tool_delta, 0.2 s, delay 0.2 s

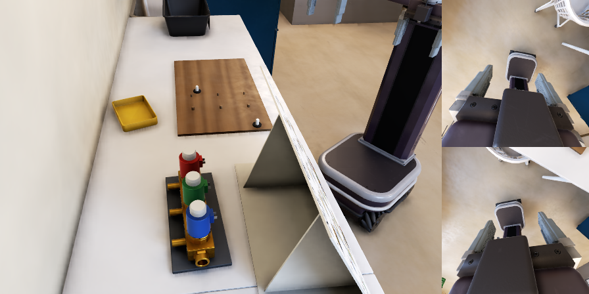R 338 355 1131, 0 100 0, -65 0 76, 94. L 551 372 930, 0 100 0, -65 0 76, 94. Base. Camera 571, 1 63 78, 100 -2 0

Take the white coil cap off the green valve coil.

R501500500500500500500 L501500500500500500500 B533577400
